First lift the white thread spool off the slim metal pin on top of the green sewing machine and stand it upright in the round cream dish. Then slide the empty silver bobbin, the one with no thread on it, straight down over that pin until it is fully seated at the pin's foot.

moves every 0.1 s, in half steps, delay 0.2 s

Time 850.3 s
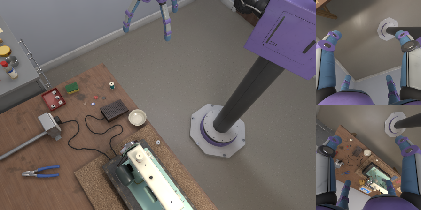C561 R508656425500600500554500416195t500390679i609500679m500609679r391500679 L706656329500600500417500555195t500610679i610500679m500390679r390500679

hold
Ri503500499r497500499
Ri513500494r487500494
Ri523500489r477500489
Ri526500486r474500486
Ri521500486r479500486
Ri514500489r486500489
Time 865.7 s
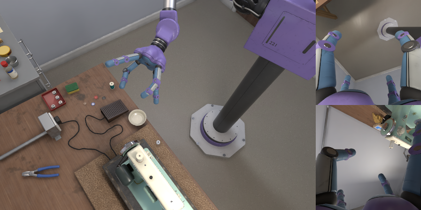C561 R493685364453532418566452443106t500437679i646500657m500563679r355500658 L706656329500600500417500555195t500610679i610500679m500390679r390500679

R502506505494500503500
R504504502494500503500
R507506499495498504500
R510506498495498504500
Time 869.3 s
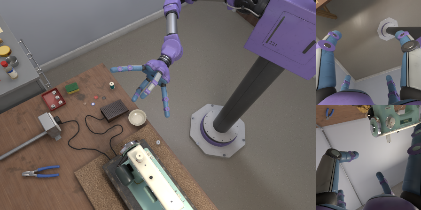C561 R498705367448511415535412467084t500448679i646500658m500552679r354500657 L706656329500600500417500555195t500610679i610500679m500390679r390500679

R502494492508504502500t500505499i499500501m500492498r504500504
R501494489510504503500t500501500i502500498m500497499r500500501
R501494489510502503500t500505499i500500499m500493498r503500503
R501494489511502501500t500500501i502500498m500500501r499500499
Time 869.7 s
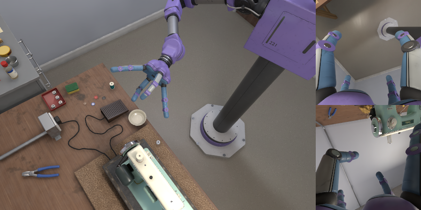C561 R498704366446514417536415462080t500449678i644500660m500549678r354500658 L706656329500600500417500555195t500610679i610500679m500390679r390500679

R499496488512502502500t500503500i501500499m500496500r501500500
R499494486512500502500t500500501i505500496m500503502r498500498
R497494485512500502500m500503501r496500496
R499494484512498502500i505500496m500503501r495500496
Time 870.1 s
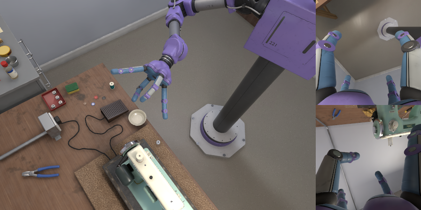C561 R498703363444520419537419454074t500452679i641500662m500545678r357500660 L706656329500600500417500555195t500610679i610500679m500390679r390500679

R500494482514498503500i502500498m500501500r495500496
R499494481514498503500t500501500m500499500
R497494480514498503500i501500499r499500499
R497494480515496501500t500502499i502500498m500497499
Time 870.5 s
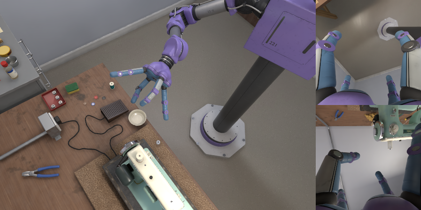C561 R498702360445527421540425447075t500452679i645500658m500547679r355500659 L706656329500600500417500555195t500610679i610500679m500390679r390500679

R497494480515496501500t500505498i500500499m500492498r501500501
R497496480515496501500t500502500i502500498m500498500r499500499
R498496478517496502500t500505499i501500499m500493498r501500500
R499492477517496502500t500499501i505500496m500500501r498500498
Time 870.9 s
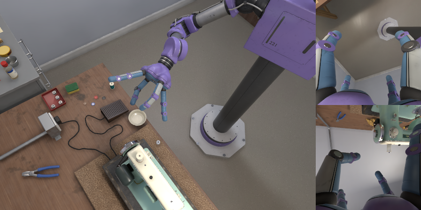C561 R498701356447534423542432440069t500455678i643500660m500544678r356500659 L706656329500600500417500555195t500610679i610500679m500390679r390500679

R497492476517494502500t500503499i503500497m500494499r499500499
R497492476519494503500t500499501i504500496m500501501r495500496
R497492476519494503500t500500501m500503501
R498492474519496503500t500499501m500501501
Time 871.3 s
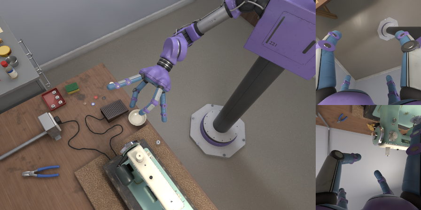C561 R497700351449543425546440434063t500457678i644500660m500540678r358500662 L706656329500600500417500555195t500610679i610500679m500390679r390500679

R499492472520496501500t500501501m500502501
R497494471520494501500t500502500m500498500
R497494471520494501500m500500501
R499494472521494502500t500503499m500497499
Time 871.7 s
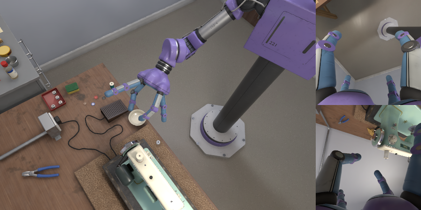C561 R497699346452552430550451429064t500457679i646500658m500541679r354500658 L706656329500600500417500555195t500610679i610500679m500390679r390500679

R501492469521496502500t500501500m500499500
R501492469521496502500t500502500m500497499
R502492470523496503500t500504499i496500504m500493498r503500502
R506490472524496501500t500501500i500500501m500498500r501500500
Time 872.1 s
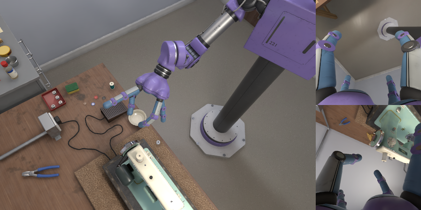C561 R497698339454562436555463425060t500460679i646500658m500539679r354500658 L706656329500600500417500555195t500610679i610500679m500390679r390500679

R510490469524496501500i501500499m500501501r499500499
R510492469526496502500t500501500i501500499m500500501
R511492467528498503500t500501500i502500498m500501500
R513490466528498503500i502500498m500498499
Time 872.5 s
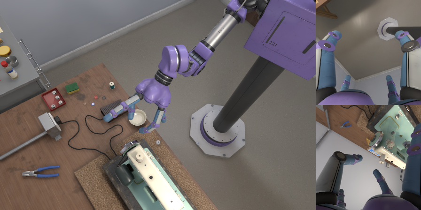C561 R498696333456572446558477422055t500462679i645500659m500536678r356500658 L706656329500600500417500555195t500610679i610500679m500390679r390500679

R514488465528498503500t500504499i499500500m500493498r504500504
R513490471523500503500t500501500i502500498m500499500r500500501
R508494484512500502500t500503499i502500498m500496499r503500502
R502498496504500502500t500498501i503500497m500504502r499500499
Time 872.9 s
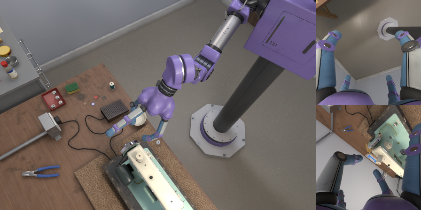C561 R500694327455580461561495421051t500464678i642500661m500535678r354500658 L706656329500600500417500555195t500610679i610500679m500390679r390500679

Ri503500497r497500497
Rt500498501i503500497m500504501r495500496
R500502496t500501499i507500494m500498499
R500502491t500508497i505500496m500488495r500500499
